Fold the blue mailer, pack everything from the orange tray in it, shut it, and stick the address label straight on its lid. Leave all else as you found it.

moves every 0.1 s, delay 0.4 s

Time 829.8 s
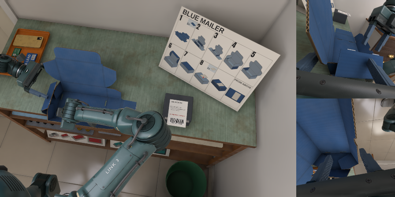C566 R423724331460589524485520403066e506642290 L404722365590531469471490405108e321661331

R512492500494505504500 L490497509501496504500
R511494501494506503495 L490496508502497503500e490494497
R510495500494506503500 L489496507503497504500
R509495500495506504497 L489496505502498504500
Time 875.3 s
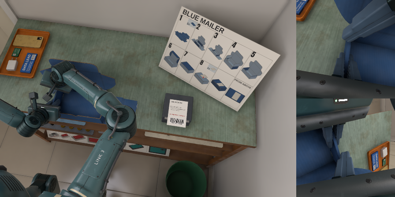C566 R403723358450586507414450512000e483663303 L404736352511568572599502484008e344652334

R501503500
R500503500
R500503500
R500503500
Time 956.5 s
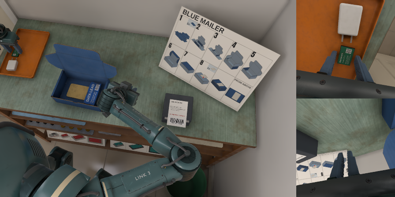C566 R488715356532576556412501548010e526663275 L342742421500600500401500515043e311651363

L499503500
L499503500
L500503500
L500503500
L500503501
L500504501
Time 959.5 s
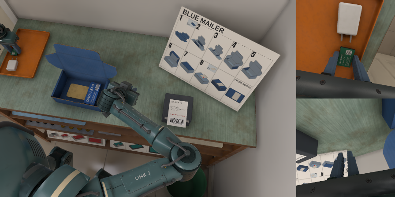C566 R488715356532576556412501548010e526663275 L342739421500600500401500515033e310650362

L507485461500502500500
L507488459
L507490458500501500500
L510491459500502500500
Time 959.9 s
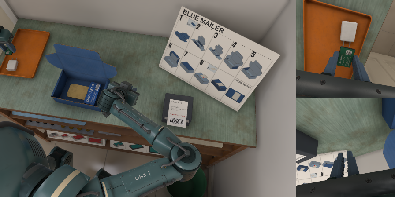C566 R488715356532576556412501548010e526663275 L343728410500600501401500515033e300646355

L513491461
L519492464499501500500
L525494468499501500500
L531497472499502500500
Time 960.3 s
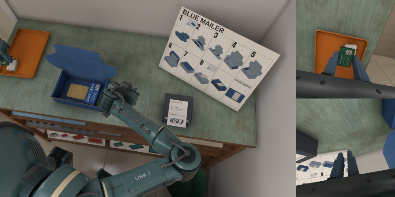C566 R488715356532576556412501548010e526663275 L347723392500600502402499518033e292647345

L536499477
Re500501500 L540500483e525492528
L543500489500501500500
L542500492500502500500
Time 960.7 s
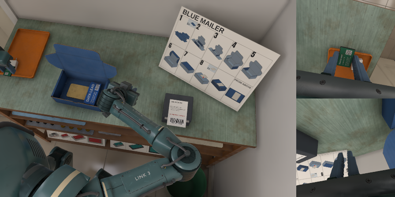C566 R488715356532576556412501548010e526663275 L358720378499600501402499520033e292647346

L541500493
L542500493
L543501492e540496523
L543501492500501499500
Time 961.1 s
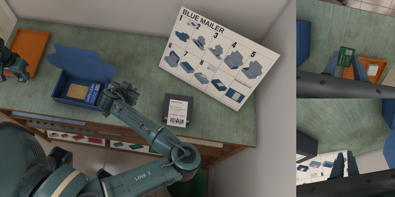C566 R488715356532576556412501548010e526663275 L376720373499600501402499522033e305644359

L543499493
L543499494
L543501495
L543503496
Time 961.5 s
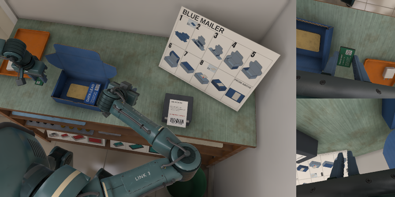C566 R488715356532576556412501548010e526664275 L394721369499600501403499523033e323643369

L543506497
L539514499e541507504
L532522501
L519533501
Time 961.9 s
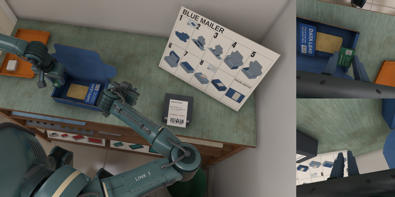C566 R488715356532576556412501548010e526664275 L413721367499600501403499523033e343644375

L506539500
L500525501
L499508501
hold
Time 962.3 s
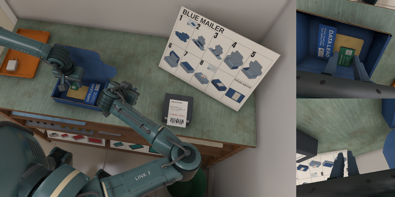C566 R488715356532576556412501548010e526663275 L427731367499600501403499523033e358649376

hold
hold
hold
L499505499
L498510498
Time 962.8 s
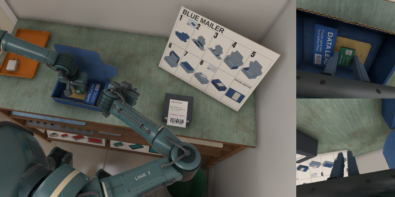C566 R488715356532576556412501548010e526663275 L427737367500600501403500523033e359653375

hold
L499502499
hold
hold
hold
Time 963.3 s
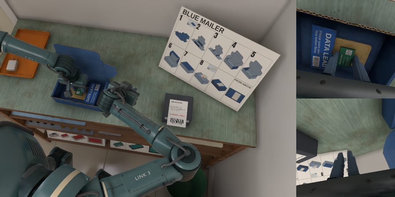C566 R488715356532576556412501548010e526663275 L427740367500600501403500523033e359654375

L499501500
L499503500
L500503500
L501503500
L500503500
L500503500
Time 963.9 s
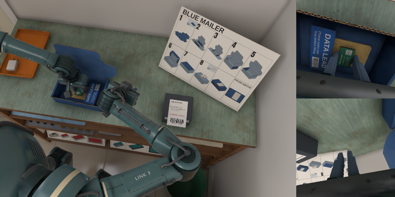C566 R488715356532576556412501548010e526663275 L426740367500600501403500523033e359654375

L500502500
L500503499
L500503499
L500500500
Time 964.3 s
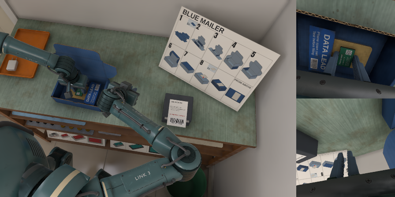C566 R488715356532576556412501548010e526663275 L426741367500600501403500523033e359655375

hold
hold
hold
hold
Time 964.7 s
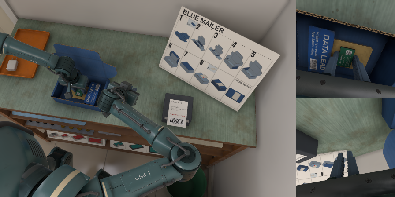C566 R488715356532576556412501548010e526663275 L426742367500600501403500523033e359655375

hold
L500500500500500500506
hold
hold
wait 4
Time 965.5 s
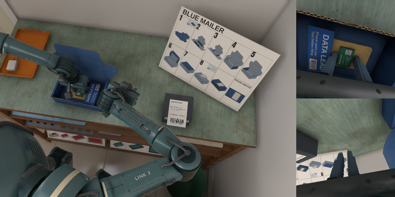C566 R488715356532576556412501548010e526663275 L426742367500600501403500523039e359655375

hold
L500494499
L499477499
L497463499
L491460499499500501500
L487466500
L491482500
L497495500
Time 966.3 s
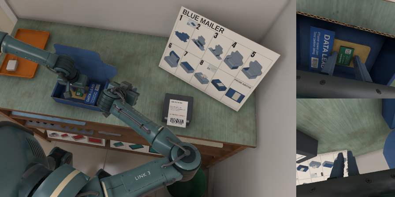C566 R488715356532576556412501548010e526663275 L426735366500600501403500523039e357651376

hold
hold
L483495501500500500504
L465491502
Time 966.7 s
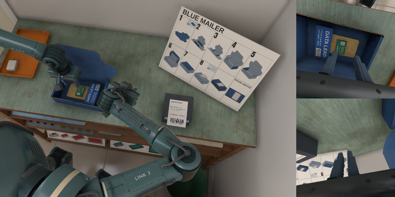C566 R488715356532576556412501548010e526663275 L422724366499600500403499523039e352646376

L456493503
L456497504
L455498504
L454498505500499500500
